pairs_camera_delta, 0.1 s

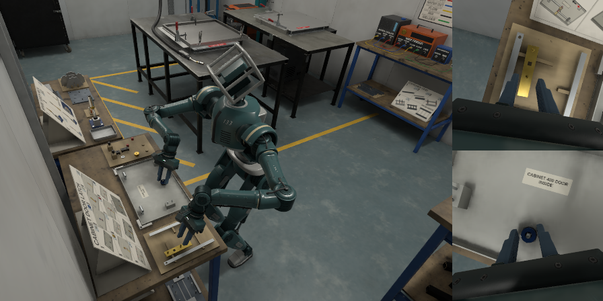R -307 143 1452, -25 93 26, -88 -33 35, 33. L -167 340 1154, -39 85 35, -58 -53 62, 32. Base. Camera 1055, 5 -79 -62

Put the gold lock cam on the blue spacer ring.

R: position x=+0 y=-5 z=-3 rotation rx=+0.2 ry=+0.1 rz=-0.1 | L: position x=-1 y=+3 z=+2 | base forward=+0 left=+0 turn_left=+0.0
